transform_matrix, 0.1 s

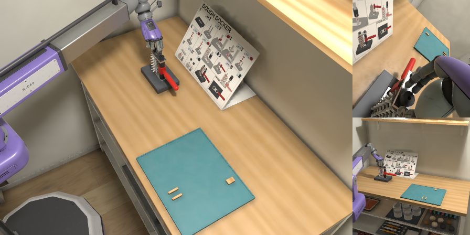R 824 -31 163, -1 0 -100, -27 -96 1, 32, tips 15 24 122, 24 71 123, 6 71 123, -8 31 78, -18 32 70. Base. Camera 27 -942 1172, 45 44 -78, 70 -71 0
matrix: 0.963 -0.268 -0.014 0.824 -0.268 -0.963 -0.003 -0.031 -0.013 0.006 -1.000 0.163; gripper: 0.032; thumb: 0.015 0.024 0.122; index: 0.024 0.071 0.123; middle: 0.006 0.071 0.123; ring: -0.008 0.031 0.078; little: -0.018 0.032 0.070
base: 0.000 0.000 0.000

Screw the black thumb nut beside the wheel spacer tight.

matrix: 1.000 0.008 -0.009 0.823 0.008 -1.000 0.000 -0.031 -0.009 0.000 -1.000 0.164; little: -0.018 0.033 0.071
